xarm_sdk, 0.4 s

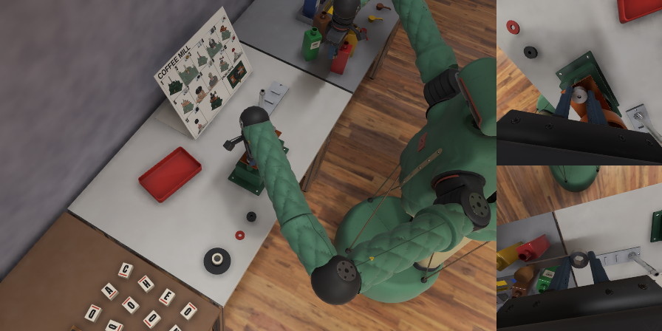R 509 -303 241, 0 0 -100, 38 93 0, 34. L 741 135 144, 0 0 -100, 39 -92 0, 26. Camera 691 897 1384, 4 -51 -86, -99 -15 4
right.set_servo_cartesian([509.0, -302.8, 241.4, 179.9, -0.1, 158.0])
right.set_gripper_position(260)
left.set_servo_cartesian([740.6, 135.5, 144.3, 179.9, 0.2, 22.9])
left.set_gripper_position(202)

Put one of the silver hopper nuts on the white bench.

right.set_servo_cartesian([508.5, -303.3, 242.1, 180.0, -0.1, 158.0])
right.set_gripper_position(3)
left.set_servo_cartesian([740.5, 134.3, 149.4, 180.0, 0.1, 42.7])
left.set_gripper_position(1)
